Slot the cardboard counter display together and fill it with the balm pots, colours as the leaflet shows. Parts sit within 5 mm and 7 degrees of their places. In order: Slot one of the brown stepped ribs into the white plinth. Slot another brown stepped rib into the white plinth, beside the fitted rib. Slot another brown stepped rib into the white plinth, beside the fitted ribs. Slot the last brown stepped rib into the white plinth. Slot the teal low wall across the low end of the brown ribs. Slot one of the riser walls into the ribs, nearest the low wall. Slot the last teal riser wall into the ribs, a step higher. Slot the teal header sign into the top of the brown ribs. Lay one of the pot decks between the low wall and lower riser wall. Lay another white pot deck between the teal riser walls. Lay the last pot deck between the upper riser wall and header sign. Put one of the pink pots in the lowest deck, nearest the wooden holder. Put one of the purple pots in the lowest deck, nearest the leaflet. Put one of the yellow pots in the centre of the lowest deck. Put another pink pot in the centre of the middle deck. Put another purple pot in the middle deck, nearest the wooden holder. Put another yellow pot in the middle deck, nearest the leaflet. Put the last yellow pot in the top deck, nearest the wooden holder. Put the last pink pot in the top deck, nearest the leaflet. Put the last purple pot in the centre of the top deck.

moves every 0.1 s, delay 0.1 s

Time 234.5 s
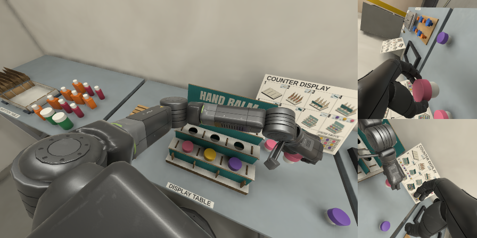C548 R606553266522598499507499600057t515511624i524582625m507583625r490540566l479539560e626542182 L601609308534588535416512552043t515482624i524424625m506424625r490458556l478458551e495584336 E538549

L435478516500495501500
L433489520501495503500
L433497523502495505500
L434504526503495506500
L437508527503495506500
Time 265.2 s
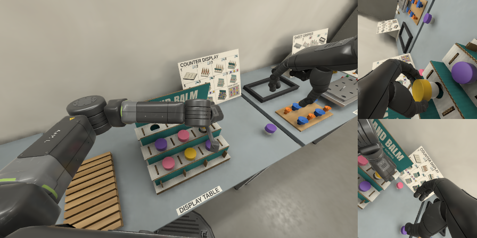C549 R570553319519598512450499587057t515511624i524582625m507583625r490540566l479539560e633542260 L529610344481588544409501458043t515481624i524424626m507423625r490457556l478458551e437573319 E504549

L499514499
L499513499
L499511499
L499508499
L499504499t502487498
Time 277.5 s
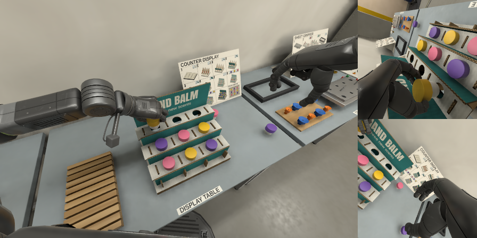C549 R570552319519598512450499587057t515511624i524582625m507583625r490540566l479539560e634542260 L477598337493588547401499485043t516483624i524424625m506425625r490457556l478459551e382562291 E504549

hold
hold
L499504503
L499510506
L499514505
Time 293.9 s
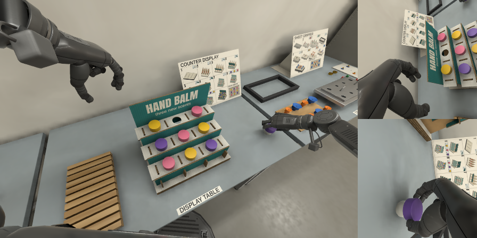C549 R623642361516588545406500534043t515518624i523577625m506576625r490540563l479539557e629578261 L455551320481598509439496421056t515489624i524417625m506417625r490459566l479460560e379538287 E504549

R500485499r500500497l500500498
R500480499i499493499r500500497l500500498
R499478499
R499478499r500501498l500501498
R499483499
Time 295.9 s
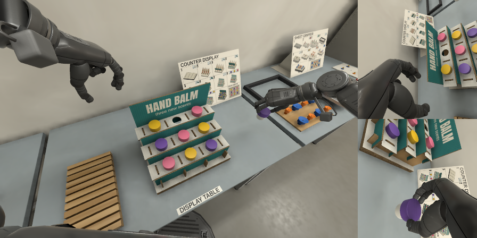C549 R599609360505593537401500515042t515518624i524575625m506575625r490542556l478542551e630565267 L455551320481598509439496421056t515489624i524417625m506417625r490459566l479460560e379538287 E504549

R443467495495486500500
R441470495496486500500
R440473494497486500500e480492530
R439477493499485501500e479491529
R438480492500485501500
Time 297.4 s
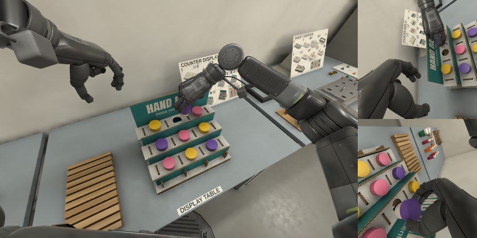C549 R506592349471589535422500437042t516518624i524575625m506575625r490543556l478542551e595566304 L455551320482598509439496421056t515489624i524417625m506417625r490459566l479460560e380538286 E504549

R491513498
hold
hold
hold
hold
hold
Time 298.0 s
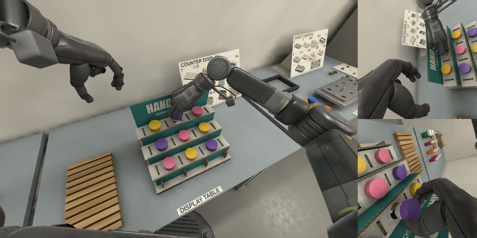C549 R500598348469588536425500434042t516518624i524575625m506575625r490543556l478542551e592570304 L455551320482598509439496421056t515489624i524417625m506417625r490459566l479460560e380538286 E504549

R503499498
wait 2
Rt500512498
hold
R501499499
R500500501498500500500
R498501505493500497500
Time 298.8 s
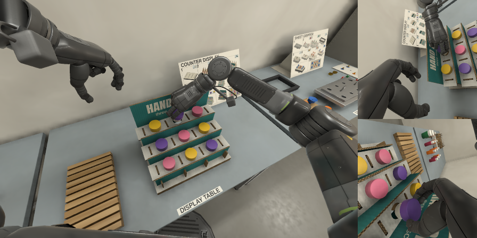C549 R501598348469588536425500434042t516518624i524575625m506575625r490543556l478542551e592570304 L455551320482598509439496421056t515489624i524417625m506417625r490459566l479460560e380538286 E504549

R497502507489500495500
R497505506490500495500
R499508503494500497500
R500511500
R501512498
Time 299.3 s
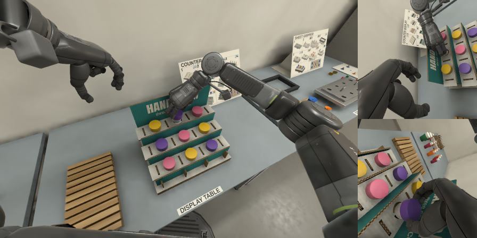C549 R500601350474593524424496435042t516518624i524575625m506575625r490543556l478542551e585569307 L455551320482598509439496421056t515489624i524417625m506417625r490459566l479460560e380538286 E504549

R501512498
R501510499
R501508500
R501505499
R501502499
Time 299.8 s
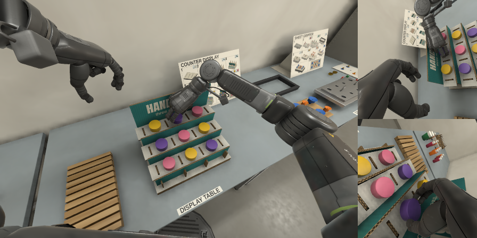C549 R500607350475594524424496435042t516518624i524575625m506574625r490543556l478542551e584572307 L455551320481598510439496421056t515489624i524417625m506417625r490459566l479460560e380538286 E504549

hold
hold
hold
R501499499
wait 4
R501499499
hold
hold
Rt500509499m500496499
Rt500504500i499498500m500498500
Rt500499500i500501500m500501500
Rt500499500
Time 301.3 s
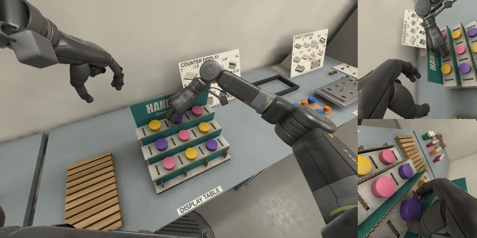C549 R500607350475594524424496435044t515517624i524577625m506575625r490543556l478542551e584572307 L455551320482598509439496421056t515489624i524417625m506417625r490459566l479460560e380538286 E504549

Rt500498500i500502500m500502500
Rt500498500i500502500m500503500
Rt500495500i500505500m500506500r500500501l500500501
Rm500506500r500498503l500498504
Rr500497504l500499503
Rr500497504l501498505
Rr500499505l500500503
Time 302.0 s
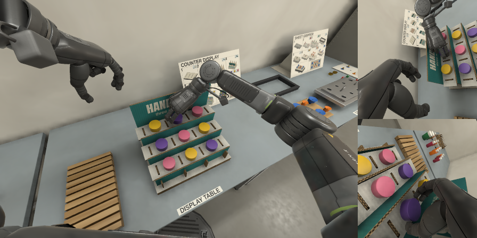C549 R500607350475594524424496435055t515512624i524582625m506582625r490541559l478540554e585572307 L455551320482598509439496421056t515489624i524417625m506417625r490459566l479460560e380538286 E504549

R501495499r500500504l500500503
R501490499r500501503l500500502
R501483499r500500502
R501479497t500498500i500502500m500502500r500500502l501500501
R504473488501500502500t500493500i500507500m500507500l501500501
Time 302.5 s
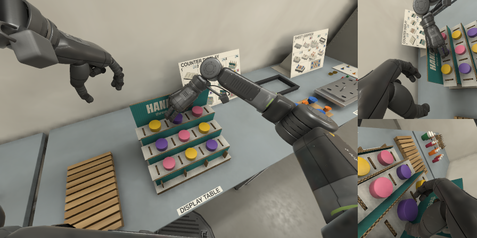C549 R500604350475594524424496435056t515511624i524582625m506583625r490540565l478540558e585571307 L455551320482598509439496421056t515489624i524417625m506417625r490459566l479460560e380538286 E504549

R508470477502500505500m500506500
R513469465502500505500l500499501
R517469457501499504500e534493485
R519471456500499501500
R520475460498500498500
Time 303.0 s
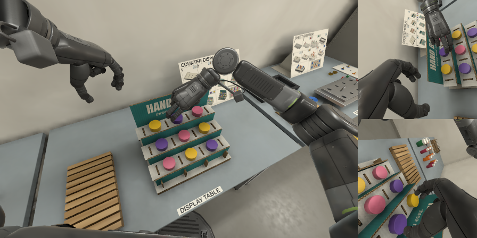C549 R504590338469591526425493434069t515504624i524589625m506589625r490540566l479539559e596568303 L455551320482598509439496421056t515489624i524417625m506417625r490459566l479460560e380538286 E504549

R519480467497500496500
R517484475498500495500
R510490485
R504495494
hold
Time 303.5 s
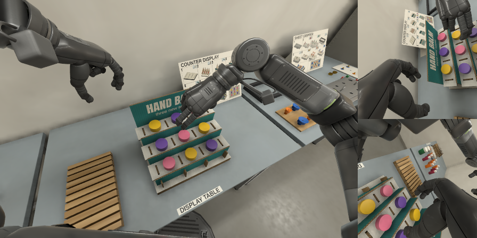C549 R512581323474593524425496435070t515504624i524589625m506589625r490540566l478539559e605563298 L455551320482598509439496421056t515489624i524417625m506417625r490459566l479460560e380538287 E504549

hold
hold
hold
hold
hold
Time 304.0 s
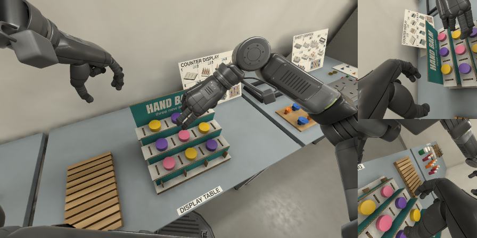C549 R512580323474594524425496434070t515504624i524589625m506589625r490540566l478539559e605563298 L455551320482598509439496421056t515489624i524417625m506417625r490459566l479460560e380538286 E504549

hold
hold
hold
hold
hold
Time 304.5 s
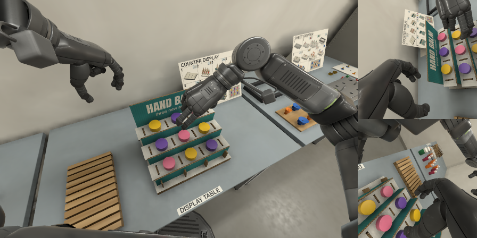C549 R512580323474594524425496434070t515504624i524589625m506589625r490540566l478539559e605563298 L455551320482598509439496421056t515489624i524417625m506417625r490459566l479460560e380538286 E504549

done
